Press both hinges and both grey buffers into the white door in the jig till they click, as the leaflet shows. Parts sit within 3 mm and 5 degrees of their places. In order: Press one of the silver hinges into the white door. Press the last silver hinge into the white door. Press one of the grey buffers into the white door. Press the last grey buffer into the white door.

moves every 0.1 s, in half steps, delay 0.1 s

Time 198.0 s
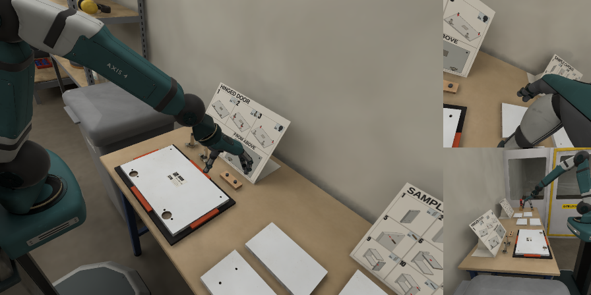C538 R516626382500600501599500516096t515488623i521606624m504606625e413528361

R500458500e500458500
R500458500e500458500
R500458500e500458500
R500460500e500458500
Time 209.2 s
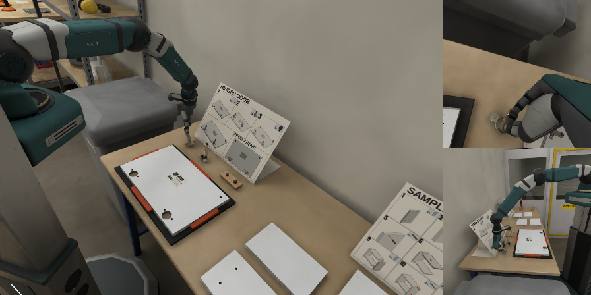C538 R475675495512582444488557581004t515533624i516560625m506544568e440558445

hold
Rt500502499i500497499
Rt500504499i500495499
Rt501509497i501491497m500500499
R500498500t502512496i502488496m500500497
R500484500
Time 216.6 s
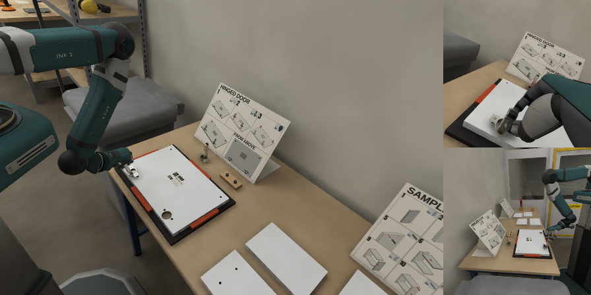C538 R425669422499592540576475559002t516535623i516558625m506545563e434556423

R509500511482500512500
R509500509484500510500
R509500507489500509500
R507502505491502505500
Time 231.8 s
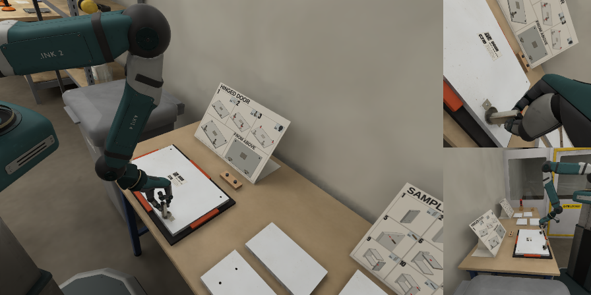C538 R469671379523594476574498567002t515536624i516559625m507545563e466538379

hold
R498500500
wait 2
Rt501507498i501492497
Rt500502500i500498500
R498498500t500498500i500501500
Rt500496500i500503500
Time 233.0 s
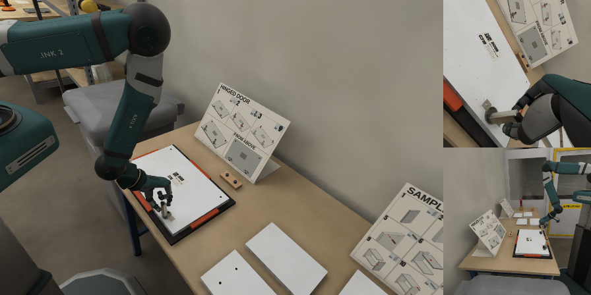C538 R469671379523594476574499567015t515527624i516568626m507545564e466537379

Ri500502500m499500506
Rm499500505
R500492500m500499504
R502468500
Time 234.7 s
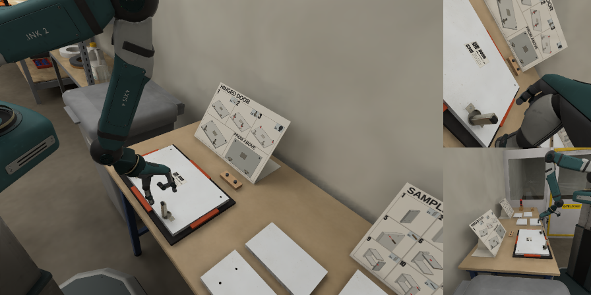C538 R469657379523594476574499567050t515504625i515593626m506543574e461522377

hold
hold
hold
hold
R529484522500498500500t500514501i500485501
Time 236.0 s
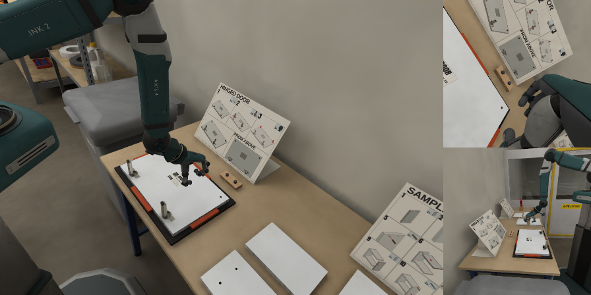C538 R497660399523595480571498571026t516517608i517572608m506543574e459521383

R579540559502498500500t500505500i500499500
R580540562504498501500t500501499i501494498m500500499
R578542561t500499500i500498500m499500500
R578544561t501502500
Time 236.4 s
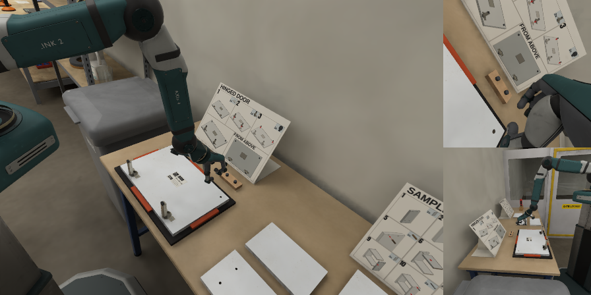C538 R514669412522596481570498572016t516525607i517568607m506543574e462534387

R579544559502500500500t500502500i500498500
R567544552502500500500t501510497i502490496m501500498
R551544541502500498500t500502499i500498499m501500500
R527540524t500500501i499503501
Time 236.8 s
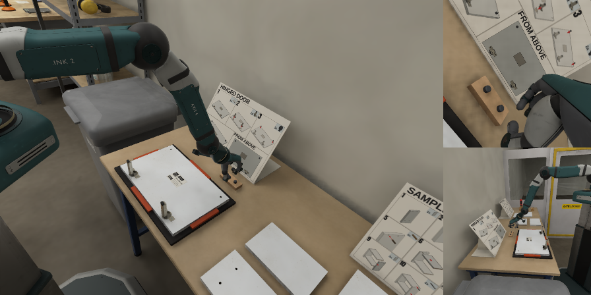C538 R530678424520596483570498572010t517528606i518563607m506543573e463550390

R509534507i499506502
R500522500
hold
hold
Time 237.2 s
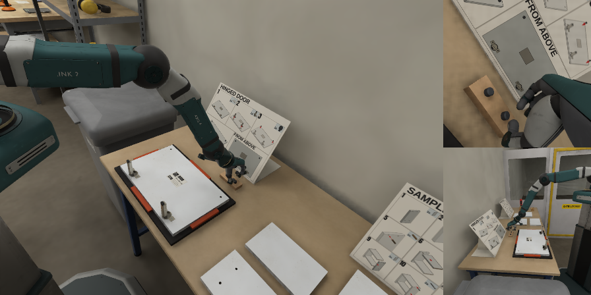C538 R534685427521596483569497572012t517528607i517566607m507543574e463560391

hold
R500506502
R500518502500500500500
R500526502
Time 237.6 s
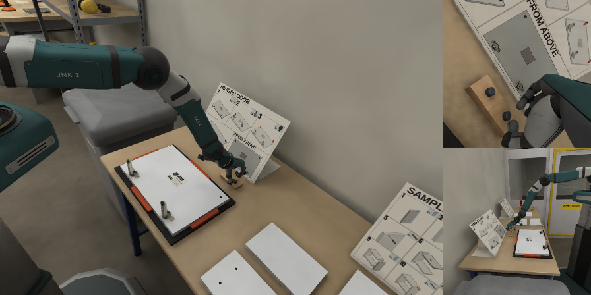C538 R534686427521596484569497572012t517528607i517566607m507543574e463561391

R500526502
R500518502
R500510500
R500506500t501505500i500496500
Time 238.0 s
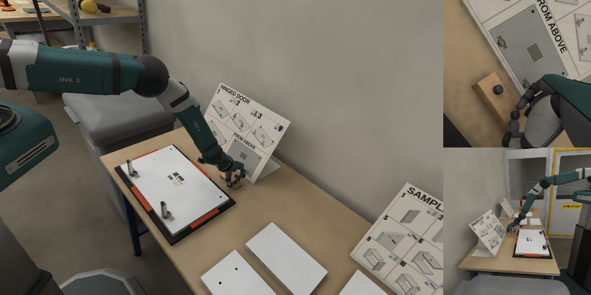C538 R534690427521596484569497572012t516528606i518566607m507543574e463566391

R500504500
Ri500496500
Ri501496501
Ri501496501
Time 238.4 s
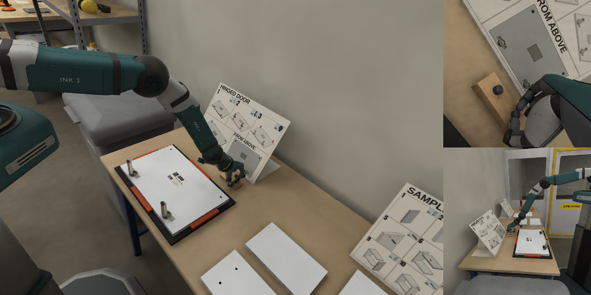C538 R534690428521596484569497572006t517532606i518562607m507543574e462566391

R500502500t501497501i501496501
Rt500496500i500495500
R498504498i500495500
Ri500495500
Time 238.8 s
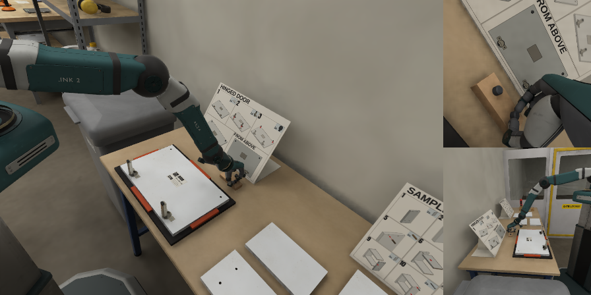C538 R534690428521596484569497572006t517530606i519557607m507543574e462566391

R500496500t500501500i500500499
R498490498t500504499i500498499m500500499
R498478498t501507498i501496498m500500497
R498460498t501503499i501498499
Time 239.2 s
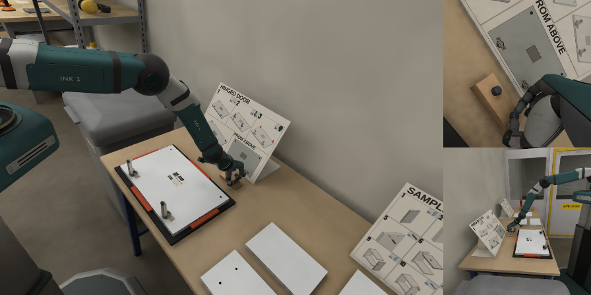C538 R534689428521596484569497572004t517531606i519556607m507543573e463565391

R493448489t500501499m500500497
R482442469500504500500i500497498m500500497
R467452447500506500500m500500497
R453476429500508502500t500501499i500496498m500500497
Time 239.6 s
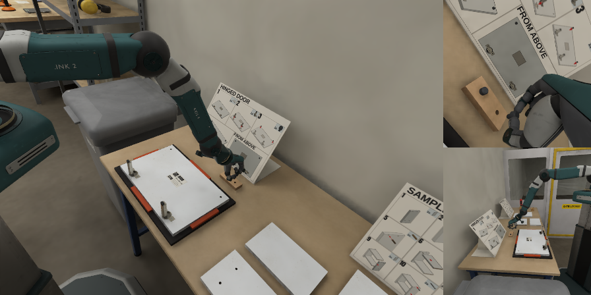C538 R531678423522596484571496571003t518532606i519557608m507543569e463552390

R449494420500510502500t500502499m500500497
R449502418500510500500t500503499i501495497m500500497
R459510434500508500500t500504499i501494497m500500497
R476520458t500504498i501493496m500501498
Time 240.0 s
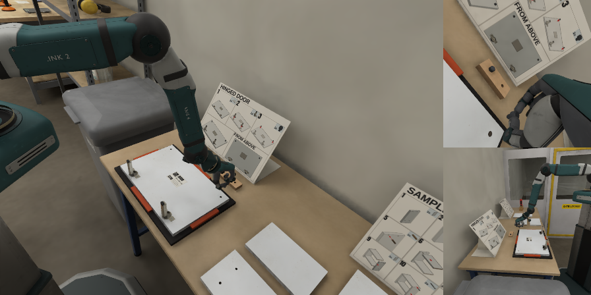C538 R521676407521596482575496566002t518533606i519557608m507543565e465542385

R490524482498502502500t500502498i501494496m500501498
R499520494t500500499i501496497
R500512498t500499500i501497498m500501500
R500508498m500500501
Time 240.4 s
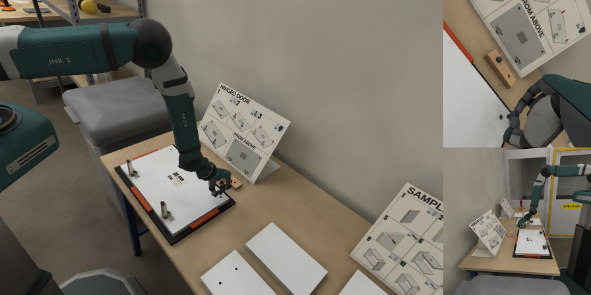C538 R519680404520596481576497565003t518533606i519557608m507544563e466545383

hold
R500502500t499502499i500495498m500500501
hold
hold
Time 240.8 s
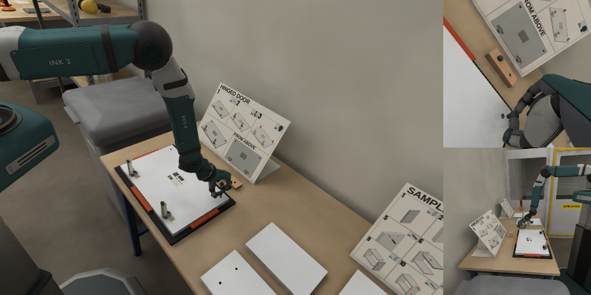C538 R519681403520596481576497565004t518532606i518557608m507545564e466546383

hold
R500502500
R498506502
R495510503
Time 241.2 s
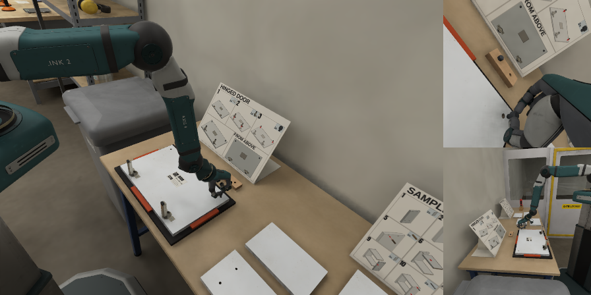C538 R518682403520596481576497565003t517532607i518556608m507545564e466546383

R495510503m500500499
R500506502500500500500
R502504500
R504504501
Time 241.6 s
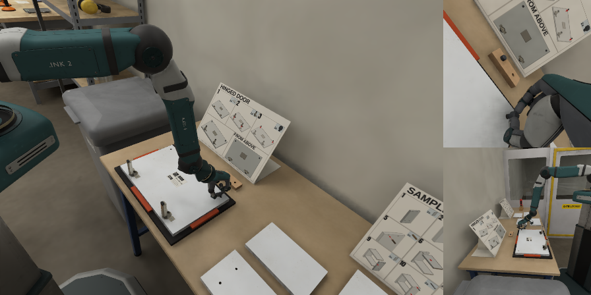C538 R518683404520596482576497565003t517532607i519556608m507545564e466548383

R504504501
R504502501
R502502500
R502504498
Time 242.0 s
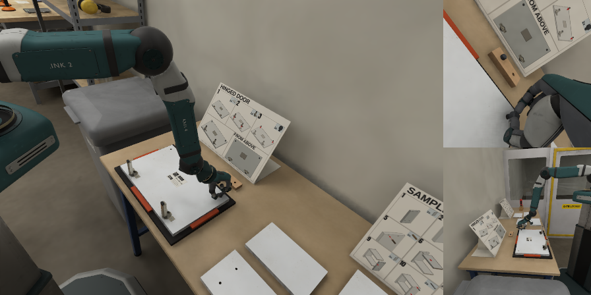C538 R519684404520596481576497565003t517532607i519556608m507545564e466548383

R500506500
R498508500
R498508500
R500508500
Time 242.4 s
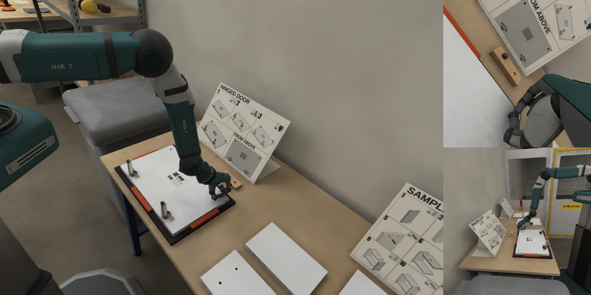C538 R519685404519596481576497565003t517532607i519556608m507545564e466550383

R500508500
R500510500
R500510500
R500498500t500503498i501494497
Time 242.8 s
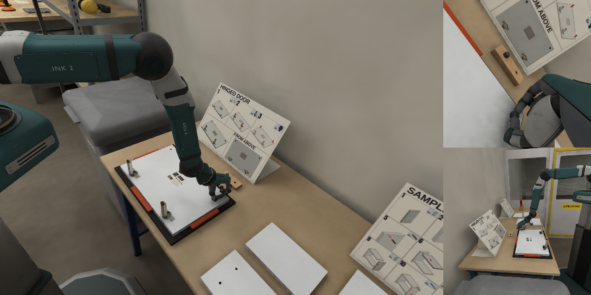C538 R519687404520596481576497565003t517533606i519556608m507545564e466551383

hold
Rm500500499
hold
R500500500
hold
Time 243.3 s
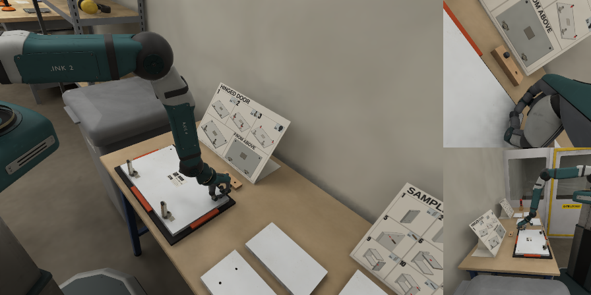C538 R519686404520596481576497565003t517533606i518557608m507545563e466551383

Rt500502499i501495497
R500498500t500501500i500498500
R499490504t500499500i500501500
R503464519500496500500t500496500i500503499
R507444539500494498500t500494500i499507499m500500501
R515458569500490500500t500494501i499508500m500499505
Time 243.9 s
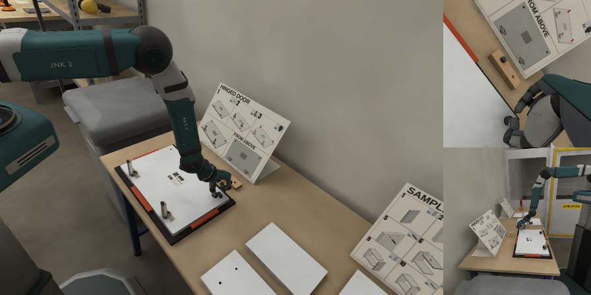C538 R519681407520596482575497566006t517531607i518559608m507545563e466548384

R520488592500486500500t500498500i499506500m500499506
R522504602500484500500m500500506
R520508600500486500500m499500506
R516512585500488498500m499500505
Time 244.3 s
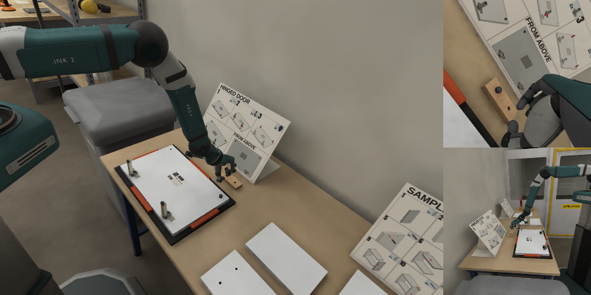C538 R524679425522596484568497573013t517527607i517566608m507544569e462548391

R513520568502490498500
R507526539m500500502
R500528514
R497518504
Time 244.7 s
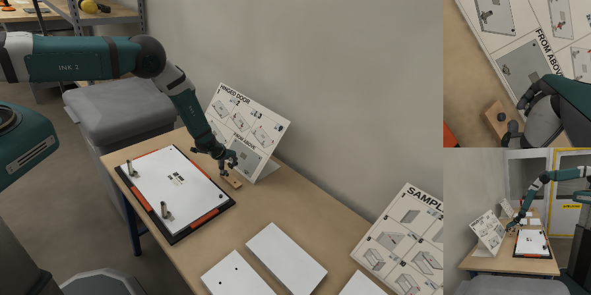C538 R526683437523596485564497577013t517527607i517566608m506543574e460556396

hold
hold
hold
R500502500
R500514498500500500500
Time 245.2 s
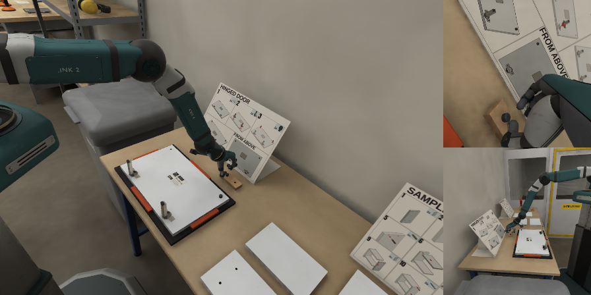C538 R526685437523596486564496577013t517527607i517566608m506543574e460559397

R500524498
R500526498
R500520498
R500512500
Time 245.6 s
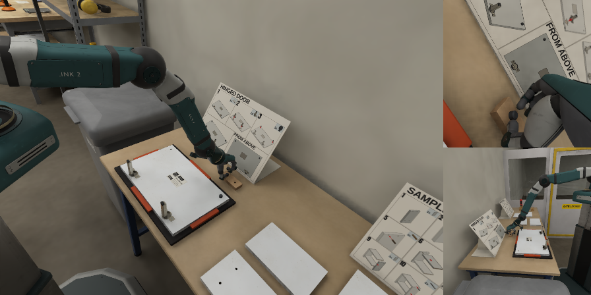C538 R526690437523596486564496577013t517527607i517566608m506543574e460563396

R500506500t501505500i501495500
hold
R500504500i501495500
Rt500502500i500495500
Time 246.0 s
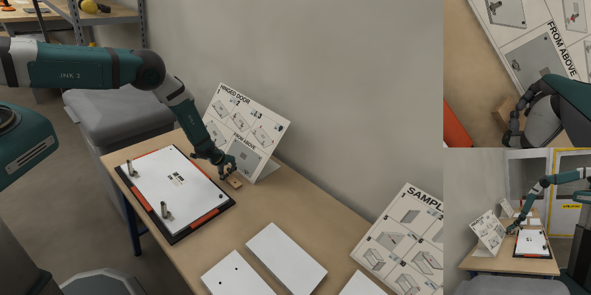C538 R526690437523596486564496577007t517531606i518563608m506543574e460564396

Ri500495500
Rt500502500i500495500
Rt500498500i500495500
Rt500500499i500499499
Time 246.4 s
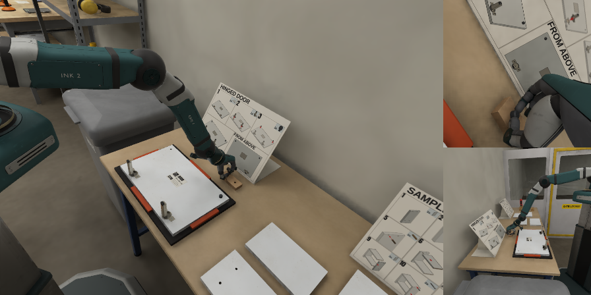C538 R526690437523596486564496577004t517532606i518558608m506543574e460564396

Rt501503498i501498498m500500497
R500498500t501506498i501497498
R500492500t501506498i501496498m500500497
R498482498t500504499m500500497
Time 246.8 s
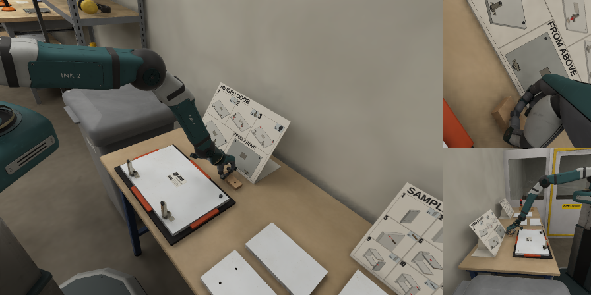C538 R526690437523596486564496577003t518533605i519558607m506544571e460564396

R498466498t500501499i500498499m500500497
R494452501m500500497
R474446513500496500500t500500499m500500497
R452450528500492500500m500500497
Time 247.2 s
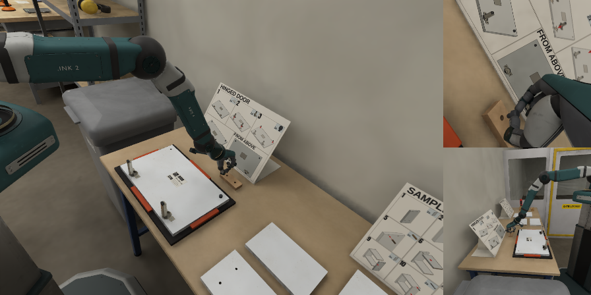C538 R525682437523596486564496577002t518534605i519558607m506544568e460557397

R430468539500488500500m500501498
R417488545500484502500t500502500m500501498
R410498548498482502500t500503499i500496498m500501498
R408498550500482500500t500502500i500497499
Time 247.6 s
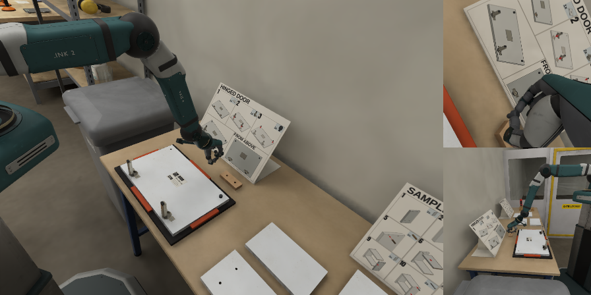C538 R510676445525596488556496583003t518533606i519558607m506545565e455546402

R406498550500482500500t500501499i500498499
R406498550500482502500t500500499
R408500550500482502500
R406502550500480500500m500500501
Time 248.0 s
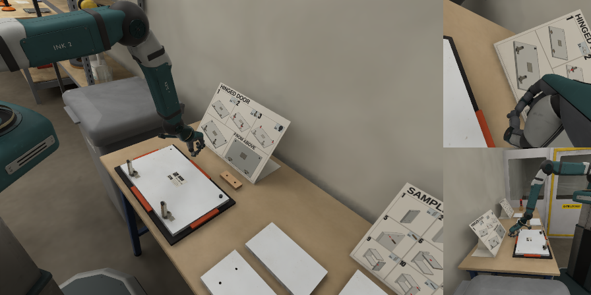C538 R491676455526596491544496590003t518533605i518558607m506545564e448542411

R406502550500480500500
R408500550500480502500t500502500i501497499
R410498550500480502500
R417502543502482500500
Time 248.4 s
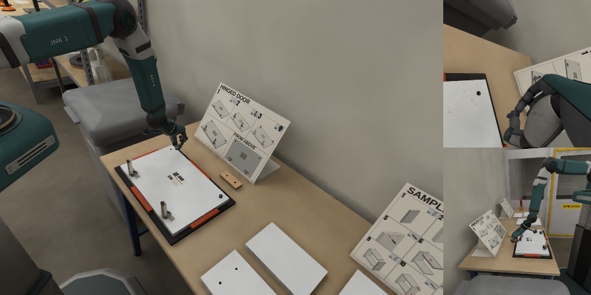C538 R472676465527596495530497595003t518533606i519558607m506545565e439541419

R444516528502488500500i500497499
R471524516
R489520509500498502500
R496514501
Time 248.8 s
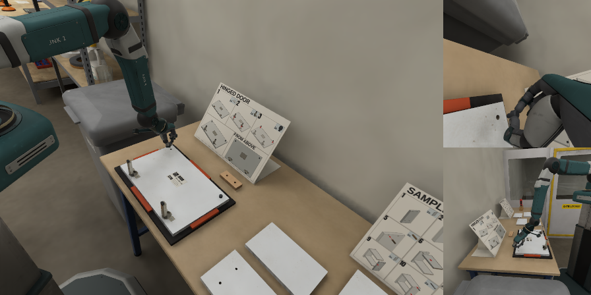C538 R462679471527596498523496597003t518533606i518558608m506545565e432543423

R498508500
R500506500
R500504500
hold
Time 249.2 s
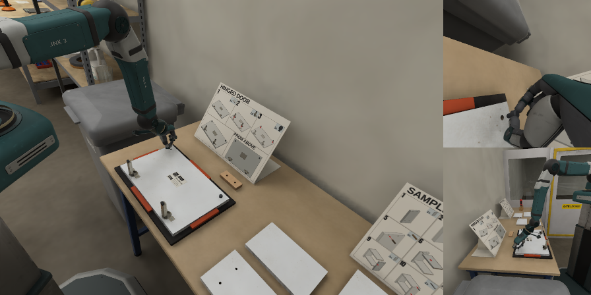C538 R461681471527596497523496597003t518533606i518558608m506545565e432545424

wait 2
R500502498i501496498
R498508498t500503498i501495498
R497510495
R496508497m500500499
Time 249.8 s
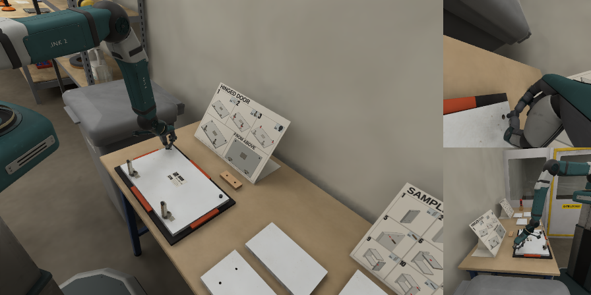C538 R461682470527596497523496597003t518534606i519558607m506545565e432546424

R498506498
R500504500
R502504500
R502504502
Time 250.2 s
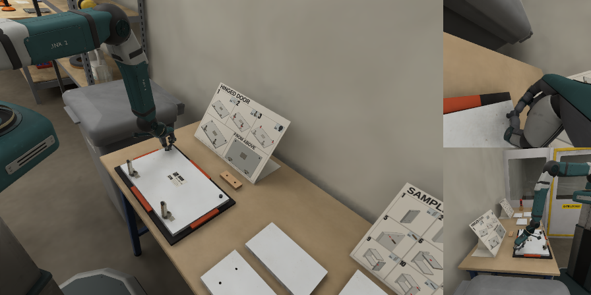C538 R461683470527596497523496597003t518534606i519558608m506545564e432547424

R502502502
R504502503
R504504503
hold
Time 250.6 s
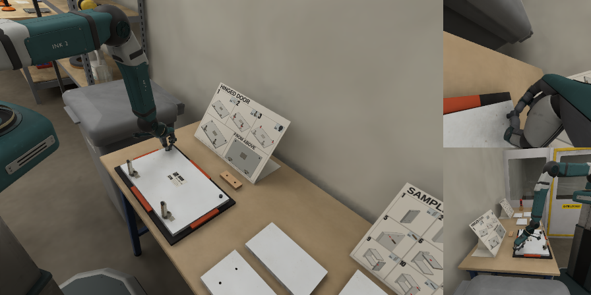C538 R461684471527596497523496597003t518534606i519558608m506545564e432548424

R500504500
R500504500
R500506500
R500508500
